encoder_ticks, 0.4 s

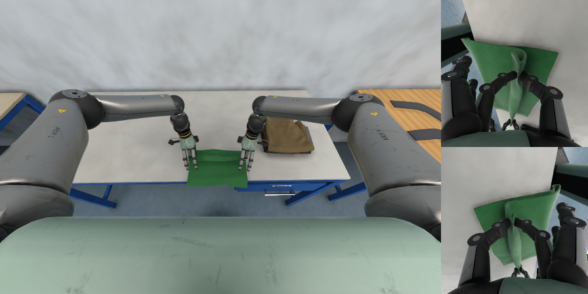R joints 78 24 -110 76 -65 12 -34, 499 -122 860, -25 16 -96, -97 3 26, 1, tips 0 -15 144, 23 77 146, 0 3 147, -23 78 145. L joints 80 25 -114 76 -63 15 -39, 504 143 861, -26 -15 -95, 97 -3 -26, 1, tips 0 17 144, 23 -78 145, 0 -2 146, -23 -77 145. Torso joints 852. Base. Head 0 58. Camera 126 0 1564, 53 0 -85, 0 -100 0
2936,2318,801,2910,1306,2187,1658,1,0,-15,144,23,77,146,0,3,147,-23,78,145,2962,2331,754,2908,1331,2223,1608,1,0,17,144,23,-78,145,0,-2,146,-23,-77,145,852,0,0,2048,2049,2708

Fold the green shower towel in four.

2915,2277,782,2829,1307,2213,1627,0,0,-2,139,23,77,146,0,-17,135,-23,78,145,2939,2280,732,2816,1327,2257,1570,0,0,4,139,23,-78,145,0,17,135,-23,-77,146,853,0,0,2048,2048,2708
